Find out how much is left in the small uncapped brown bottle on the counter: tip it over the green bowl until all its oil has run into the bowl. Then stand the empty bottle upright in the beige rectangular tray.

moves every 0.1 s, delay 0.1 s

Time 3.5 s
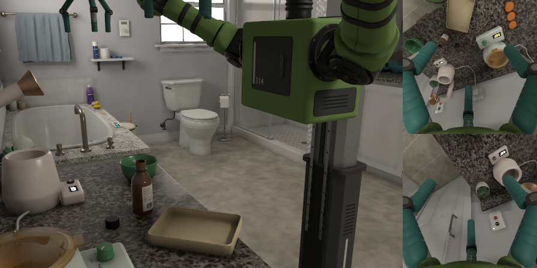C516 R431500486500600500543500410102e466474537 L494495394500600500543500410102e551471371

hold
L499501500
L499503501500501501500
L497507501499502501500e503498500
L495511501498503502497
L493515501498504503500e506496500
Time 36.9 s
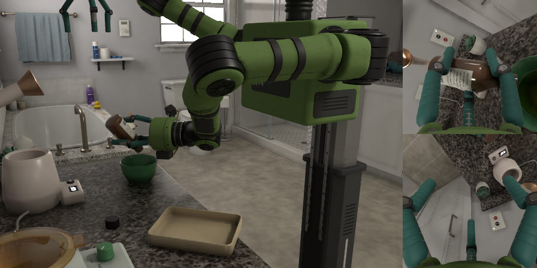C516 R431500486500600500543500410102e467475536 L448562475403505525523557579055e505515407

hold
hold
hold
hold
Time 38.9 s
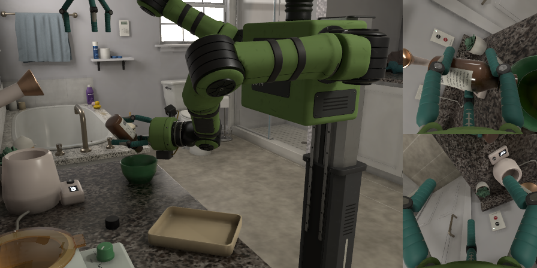C516 R431500486500600500543500410102e467475536 L448562475403505525523557579055e505515407

hold
hold
hold
hold
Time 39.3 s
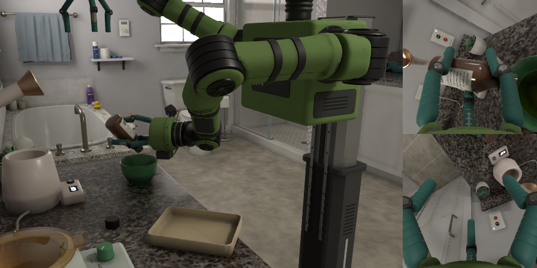C516 R431500486500600500543500410102e467475536 L448562475403505525523557579055e505515407

hold
hold
hold
hold
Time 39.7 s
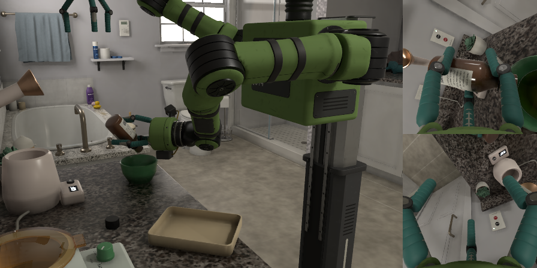C516 R431500486500600500543500410102e467475536 L448562475403505525523557579055e505515407

hold
hold
hold
hold
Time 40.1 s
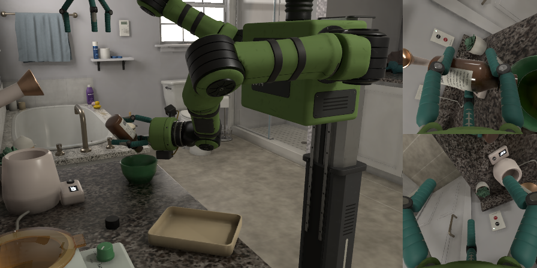C516 R431500486500600500543500410102e467475536 L448562475403505525523557579055e505515407

hold
hold
hold
hold
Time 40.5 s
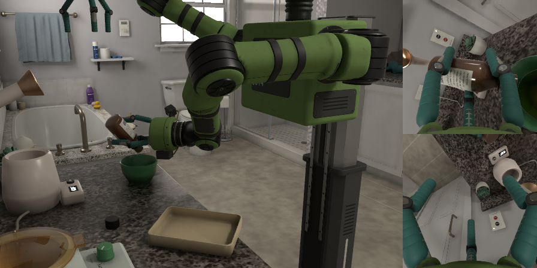C516 R431500486500600500543500410102e467475536 L448562475403505525523557579055e505515407

hold
hold
hold
hold
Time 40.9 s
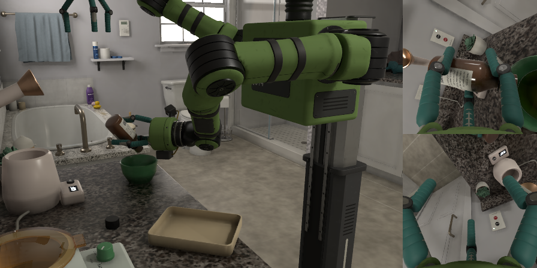C516 R431500486500600500543500410102e467475536 L448562475403505525523557579055e505515407

hold
hold
hold
hold
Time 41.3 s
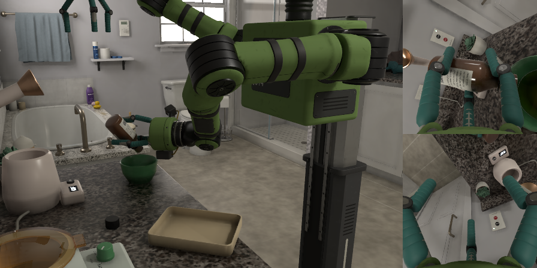C516 R431500486500600500543500410102e467475536 L448562475403505525523557579055e505515407

hold
hold
hold
hold
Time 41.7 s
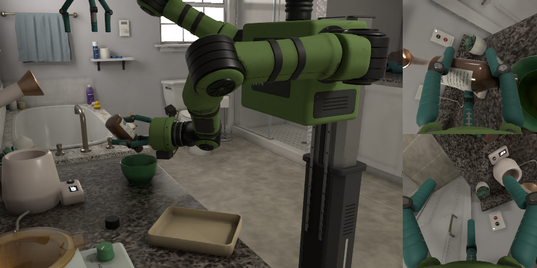C516 R431500486500600500543500410102e467475536 L448562475403505525523557579055e505515407

hold
hold
hold
hold
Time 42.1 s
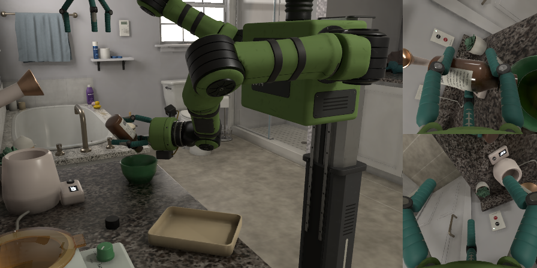C516 R431500486500600500543500410102e467475536 L448562475403505525523557579055e505515407

hold
L499500499501500499500
L499500499503500499500
L498500497506500498500
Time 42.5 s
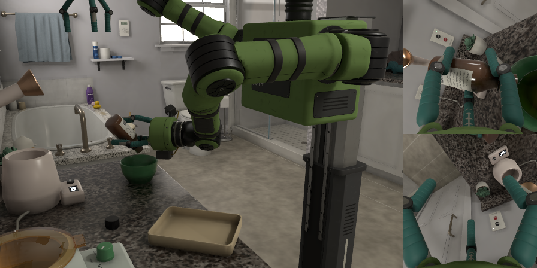C516 R431500486500600500543500410102e467475536 L448562475403505525524556579055e505515407

L498501495509500497500
L497502493512500496500
L497503492515499495500
L496505491518499494500
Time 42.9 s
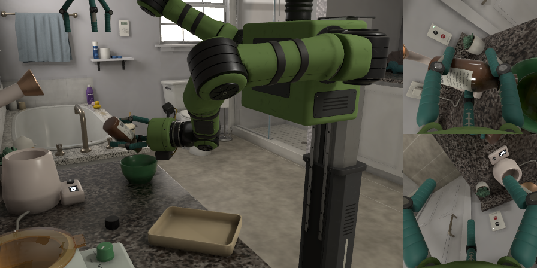C516 R431500486500600500543500410102e467475536 L447563473403506525525547585055e506516404

L496505489519498493500
L495506489520498493500
L496506489521498492500
L496506490521498492500
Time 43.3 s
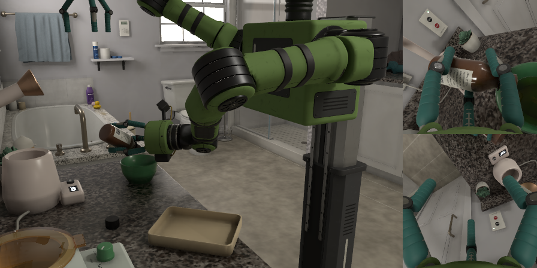C516 R431500486500600500543500410102e467475536 L446565470404508525526526593055e508520399

L496506490521498492500
L496506490521498492500
L497507491521498492500
L497506492521498492500
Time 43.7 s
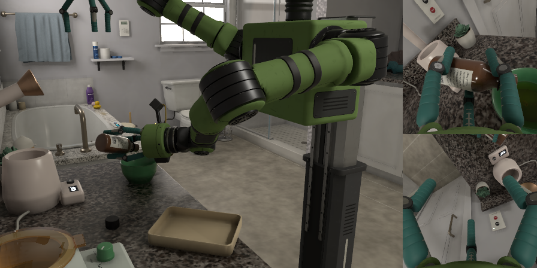C516 R431500486500600500543500410102e467475536 L445567467404511525525500597055e512524394

L498506492521497491500
L498505493521497491500
L499505493521496491500
L500504494520496491500e509508492
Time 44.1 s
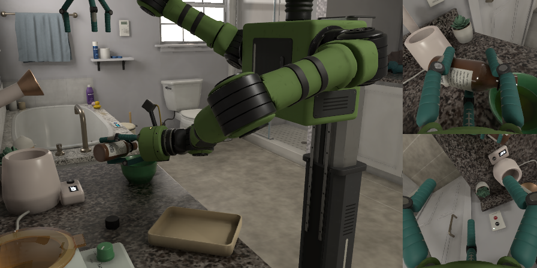C516 R431500486500600500543500410102e467475536 L444569464404515525521474594055e515529390

L500504495520496491500
L500502496520496491500
L501502496521496491500
L501500497521496491500
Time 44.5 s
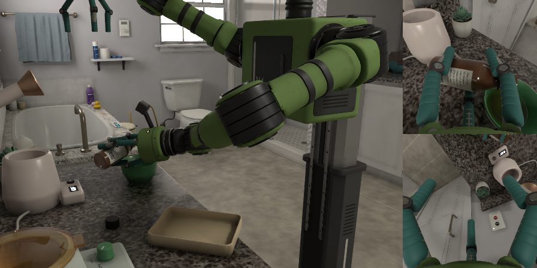C516 R431500486500600500543500410102e466474537 L444570462405519525513451587055e518532387

L502500497521496491500
L502500497520495492500
L503500498520495491500
L504500498520494491500
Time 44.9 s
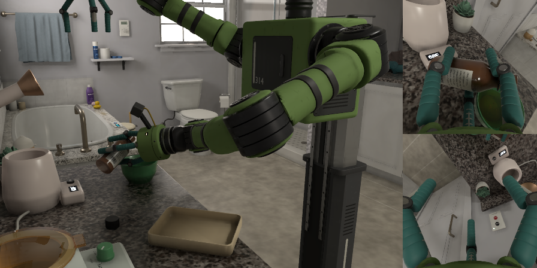C516 R431500486500600500543500410102e466474537 L444570462406523525502431573055e521535385

L504499497520494491500e507506495
L505499495520494492500
L506498493520495492500
L507498492520495492500
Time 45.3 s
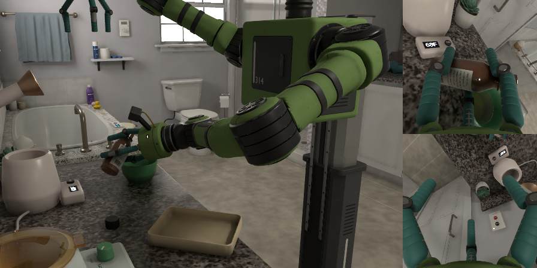C516 R431500486500600500543500410102e466474537 L446570460407527524490417555055e523538383

L508498491520496492500
L508498488520495492500
L509497486520496492500
L510497484520495492500
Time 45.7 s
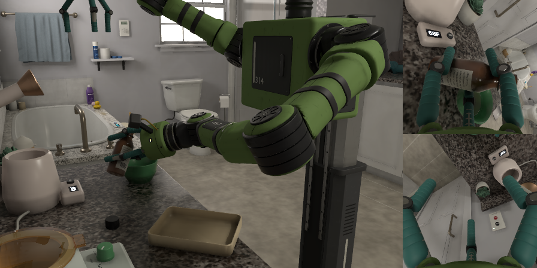C516 R431500486500600500543500410102e466474537 L448569457408530526480408534055e528540380

L511497482519496492500
L513497481519495493500
L515497479518496493500
L516496478517496494500
